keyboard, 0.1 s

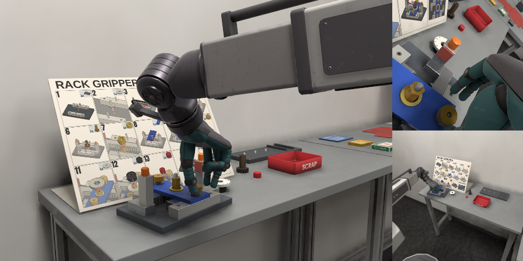R 9 215 678, 0 100 0, 66 0 75, 41, tips 7 18 122, 24 74 123, 6 74 123, -9 31 78, -18 32 70. Camera 280, 0 16 99, 100 1 0

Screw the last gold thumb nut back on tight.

> z5 thumb 2 0 0
